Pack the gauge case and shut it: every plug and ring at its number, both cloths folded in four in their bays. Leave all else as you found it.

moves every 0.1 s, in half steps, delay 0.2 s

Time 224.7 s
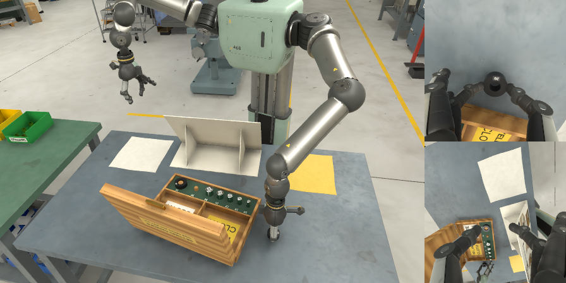C537 R412634508500600500543500590049t500466645i523602629m500533647r477602629e411548581 L538720404501600500485500401037t500528644i523416643m500473646r477416643e590605436

L458456541500500500500i500504501r500502501e482482497
L448470549r500504502e470492498
L444482551e461498499
L443488552e456502500
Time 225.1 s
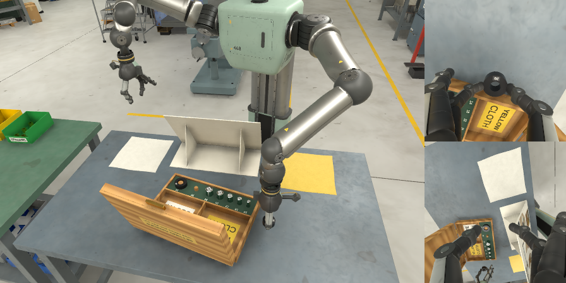C537 R412634508500600500543500590049t500466645i523602629m500533647r477602629e411548581 L533708409500600500485500401037t500528644i523422645m500474646r477417643e591598435

L443488552
L442490549r500502501
L439492550
L438494549
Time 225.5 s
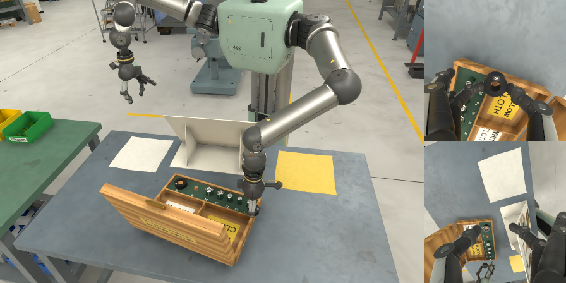C537 R412634508500600500543500590049t500466645i523602629m500533647r477602629e411548581 L520705420500600500485500401037t500528644i523423645m500474646r477420644e584598435

L436494548
L437496546
L437496546
L439496547
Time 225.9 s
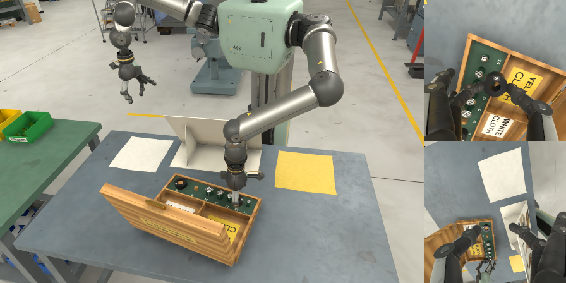C537 R412634508500600500543500590049t500466645i523602629m500533647r477602629e411548581 L505704431500600500485500401037t500528644i523423645m500474646r477421645e569600437

L440496548
L442498549
L439498550e434502526
L442498547
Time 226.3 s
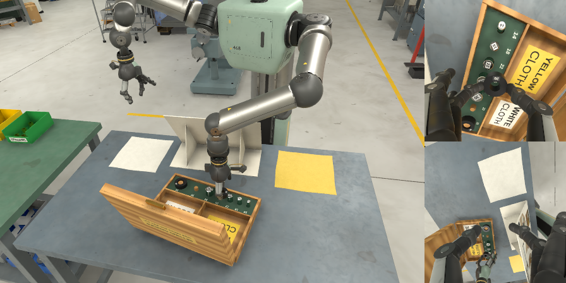C537 R412634508500600500543500590049t500466645i523602629m500533647r477602629e411548581 L492704440500600500485500401037t500528644i523423645m500474646r477421645e559601440

L443496545
L444496543
L445498542
L453510535
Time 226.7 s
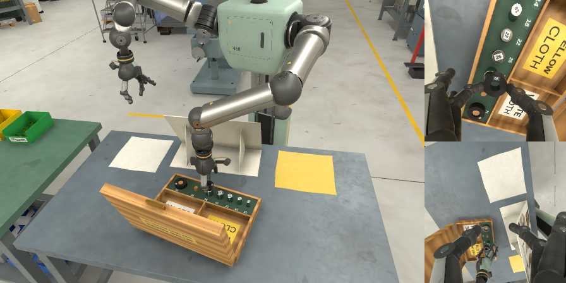C537 R412634508500600500543500590049t500466645i523602629m500533647r477602629e411548581 L477704452500600500485500401036t500528644i523423645m500474646r477421645e543602448

L466522527
L483526513
L498522503
L503512500
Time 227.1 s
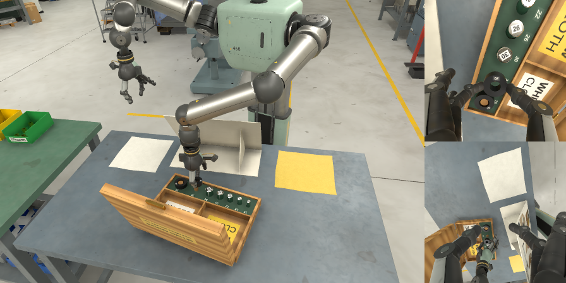C537 R412634508500600500543500590049t500466645i523602629m500533647r477602629e411548581 L467708458500600500485501401036t500528644i523423645m500474646r477421645e534606455

hold
hold
hold
hold
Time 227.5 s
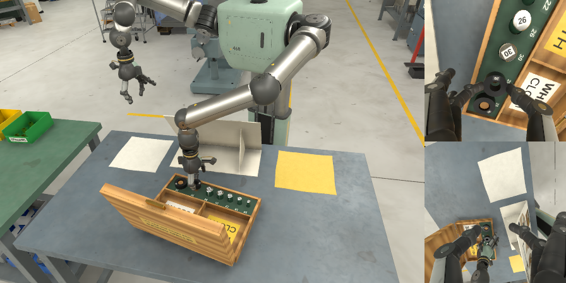C537 R412634508500600500543500590049t500466645i523602629m500533647r477602629e411548581 L467710458500600500485500401036t500528644i523423645m500474646r477421645e534607455

hold
L504496501
L507496500
hold
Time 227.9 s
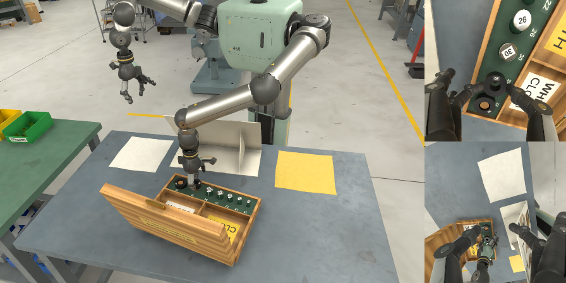C537 R412634508500600500543500590049t500466645i523602629m500533647r477602629e411548581 L467710458500600500485500401036t500528644i523423645m500474646r477421645e534607455

hold
hold
hold
L500498503
L499498502
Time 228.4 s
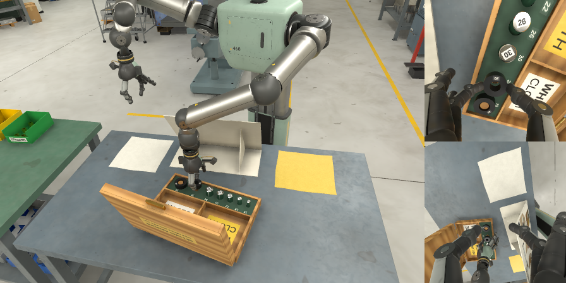C537 R412634508500600500543500590049t500466645i523602629m500533647r477602629e411548581 L468710458500600500485500401036t500528644i523423645m500474646r477421645e534607455

L499498502
hold
L502500501
hold
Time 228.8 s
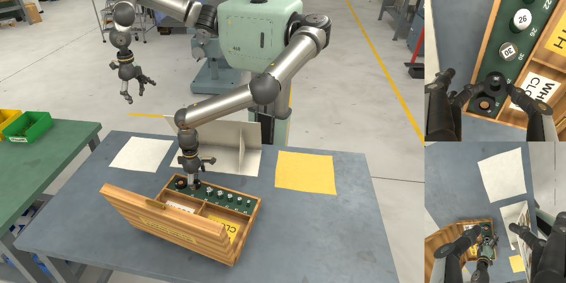C537 R412634508500600500543500590049t500466645i523602629m500533647r477602629e411548581 L467710458500600500485500401036t500528644i523423645m500474646r477421645e534607456

L503502502
L503504502
L503506502
L504506501
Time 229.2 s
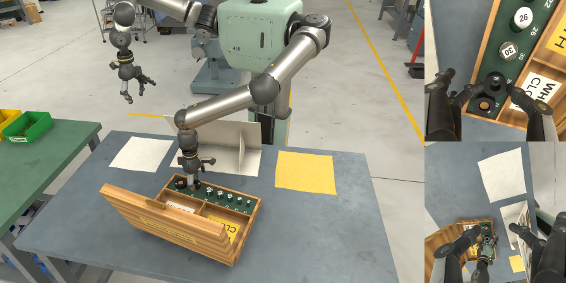C537 R412634508500600500543500590049t500466645i523602629m500533647r477602629e411548581 L467711458500600500485500401036t500528644i523423645m500474646r477421645e533607456

L503506500
L502504501
L502504501
L503506502
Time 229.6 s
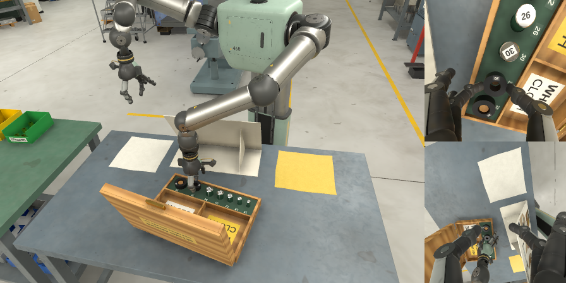C537 R412634508500600500543500590049t500466645i523602629m500533647r477602629e411548581 L467713458500600500485500401036t500528644i523423645m500474646r477421645e533609457

L503506502
L503506500
L503506500
L504506501
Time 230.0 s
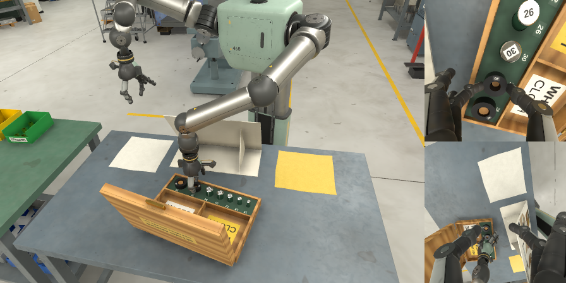C537 R412634508500600500543500590049t500466645i523602629m500533647r477602629e411548581 L466715458500600500485500401036t500528644i523423645m500474646r477421645e532610457

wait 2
L503500502t500485496m500522493
Lt500495499m500508498
Lt500501500m500500501
Lm500499500
hold
Lt500501500m500499500
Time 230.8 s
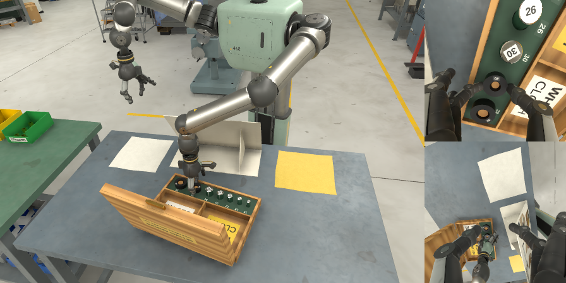C537 R412634508500600500543500590049t500466645i523602629m500533647r477602629e411548581 L466716458500600500485500401040t500530645i523423645m500472647r477421645e532610458

Lt500503500i500497499m500497500r500497499
L504498501t500505500m500495500
Lm500497500r500498499
Lt500502500i500492496r500494496
L503494500t500502500i500487493m500499500r500487491
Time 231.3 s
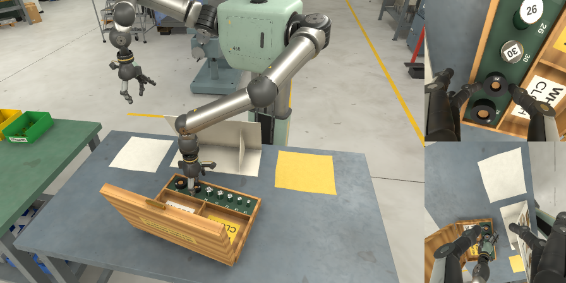C537 R412634508500600500543500590049t500466645i523602629m500533647r477602629e411548581 L467717458500600500485500401048t500534645i523420644m500468646r477419644e532611458

L502478501t500503500i500486492m500497500r500484489
L505458504t500502500i500488492m500498500r500487491
L520440500500502500500t500504500i500490492m500495500r500492494
L538432495500508500500t500502500i500493494m500498500r500495496
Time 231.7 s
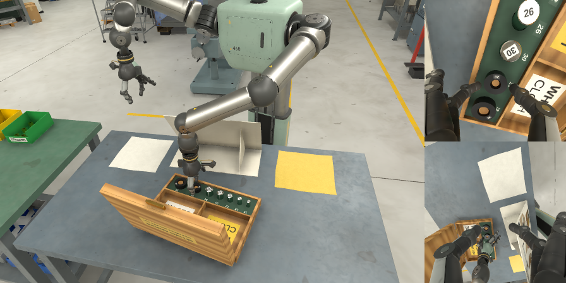C537 R412634508500600500543500590049t500466645i523602629m500533647r477602629e411548581 L466714459500600500485500401051t500535645i523407637m500467646r477405635e533610457

L561446487500514500500t500505500i500495496m500495500r500496497
L579462483500518500500t500502500m500498500e564468452
L584472482500520500500t500505500m500496500
L583474484501520498500t500502500m500499500
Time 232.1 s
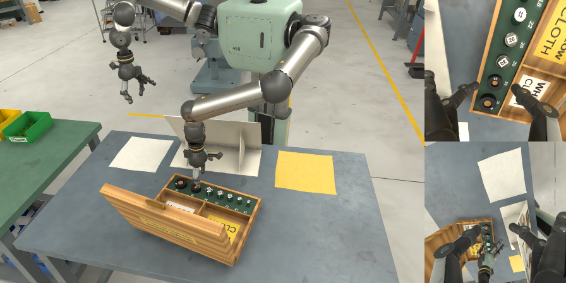C537 R412634508500600500543500590049t500466645i523602629m500533647r477602629e411548581 L476702457500600500477500403058t500539645i523398629m500463646r477398629e541602449

L584474482501520498500t500505500m500496500
L584472479500520500500t500501500m500498500
L585472478500520500500t500504500m500495500
L586476480501520498500t500501500m500498500
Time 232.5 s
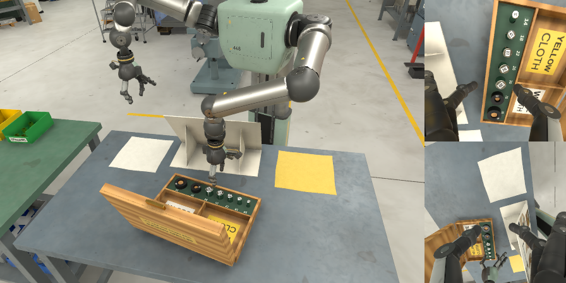C537 R412634508500600500543500590049t500466645i523602629m500533647r477602629e411548581 L494696452500600500463500407065t500542645i523398629m500460646r477397629e558596440

L579478483501518498500t500505500m500496500
L569482486501516498500t500502500m500499500
L550486492500512500500t500505500m500496500
L534488495500508500500t500507500m500493500
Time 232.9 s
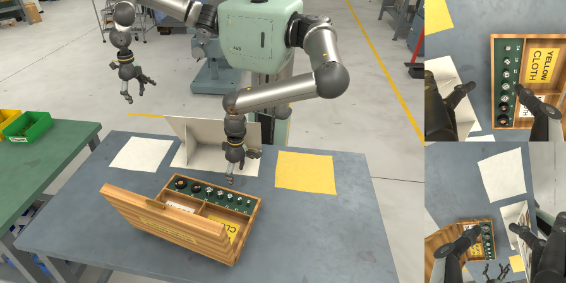C537 R412634508500600500543500590049t500466645i523602629m500533647r477602629e411548581 L511691448500600500450500414071t500545645i523398629m500456646r477397629e575592435

L517492497t500510500m500490500
Lt500511500m500489500
Lt500509500
hold
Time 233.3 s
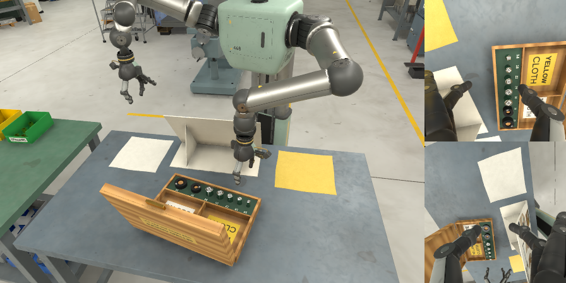C537 R412634508500600500543500590049t500466645i523602629m500533647r477602629e411548581 L517689447500600500445500416087t500553645i523398629m500448647r477397629e584590434

hold
hold
hold
B494503505
B484508514
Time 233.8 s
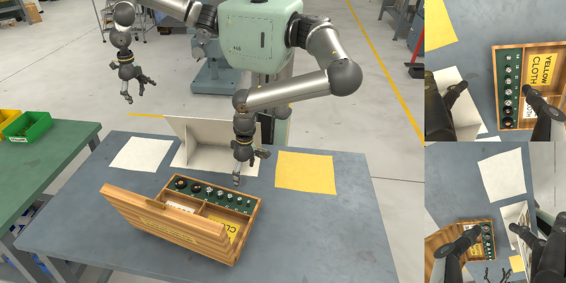C537 R412634508500600500543500590049t500466645i523602629m500533647r477602629e411548581 L517689447500600500446500416099t500559645i523398629m500443647r477397629e583590434

L508498503 B472514524
B461519532
B452522539
B447525544
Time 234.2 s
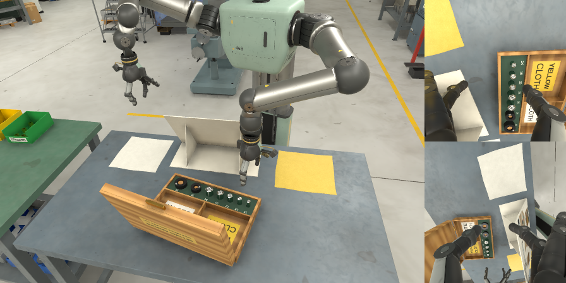C537 R419635506501600500540500592049t500466645i523602629m500533647r477602629e416548579 L526689449501600500449501414099t500560645i523398629m500443647r477397629e595590439

B444526546
B443526547
B445525546
B449523543
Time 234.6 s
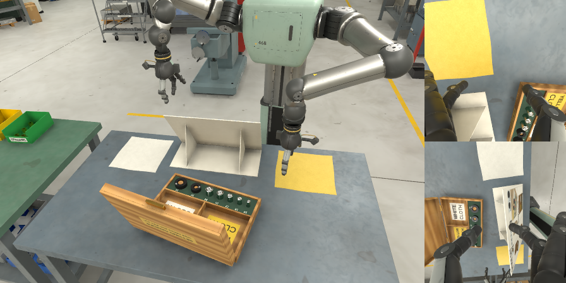C537 R452634504500600500527500596049t500466645i523602629m500533647r477602629e437548576 L565689462500600500460500408099t500560645i523398629m500443647r477397629e632590460

B456520537
B465517530
B475513522
B486507512
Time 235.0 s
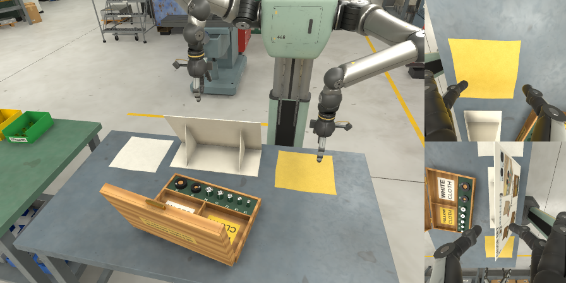C537 R481634506500600500515500599049t500466645i523602629m500533647r477602629e457548575 L598689478500600500472500404099t500560645i523398629m500443647r477397629e665590485

hold
hold
hold
hold
